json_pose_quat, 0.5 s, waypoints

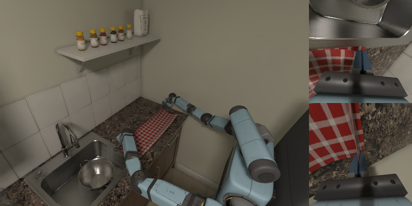R 822 -619 958, 44 0 -90, 90 0 44, 2. L 837 32 962, 41 -1 -91, 91 0 41, 2. Camera 200 655 1921, 42 -72 -54, -84 -53 6
{"right": {"position": [0.822, -0.619, 0.958], "rotation": [0.159, 0.688, 0.690, 0.161], "gripper": 0.002}, "left": {"position": [0.837, 0.032, 0.962], "rotation": [0.150, 0.692, 0.691, 0.146], "gripper": 0.002}}

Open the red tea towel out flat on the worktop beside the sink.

{"right": {"position": [0.828, -0.617, 0.935], "rotation": [0.162, 0.687, 0.688, 0.167], "gripper": 0.001}, "left": {"position": [0.847, 0.033, 0.936], "rotation": [0.154, 0.690, 0.691, 0.150], "gripper": 0.000}}
